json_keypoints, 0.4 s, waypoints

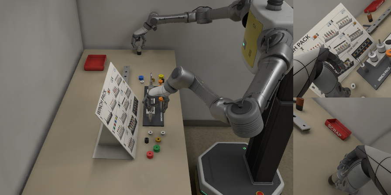R 694 -599 58, 0 0 -100, 98 18 0, 25, tips 15 30 134, 26 71 135, 7 71 135, -11 44 67. L 568 226 151, 0 0 -100, -97 25 0, 51, tips 13 -17 134, 26 -85 136, 7 -85 135, -11 -43 71. Base. Camera 582 1278 988, 3 -80 -59, -100 -3 0
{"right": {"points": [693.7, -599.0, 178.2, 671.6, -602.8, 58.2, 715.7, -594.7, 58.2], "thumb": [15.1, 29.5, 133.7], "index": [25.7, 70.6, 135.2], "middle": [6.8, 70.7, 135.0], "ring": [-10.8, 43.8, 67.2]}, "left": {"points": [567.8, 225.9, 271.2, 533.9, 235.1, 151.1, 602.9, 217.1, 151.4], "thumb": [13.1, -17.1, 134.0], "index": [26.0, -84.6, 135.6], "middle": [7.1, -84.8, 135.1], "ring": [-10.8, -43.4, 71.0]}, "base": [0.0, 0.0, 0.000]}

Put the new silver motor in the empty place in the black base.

{"right": {"points": [688.7, -567.2, 210.3, 673.7, -569.2, 90.3, 703.3, -564.4, 90.3], "thumb": [16.1, 45.4, 129.8], "index": [24.7, 63.6, 133.1], "middle": [6.6, 63.4, 132.4], "ring": [-10.7, 44.8, 63.2]}, "left": {"points": [568.1, 225.9, 271.1, 534.0, 234.9, 151.0, 603.2, 216.8, 151.3], "thumb": [13.1, -16.4, 134.0], "index": [25.9, -84.3, 135.6], "middle": [7.0, -84.0, 135.0], "ring": [-10.8, -43.3, 70.4]}, "base": [0.0, 0.2, 0.000]}
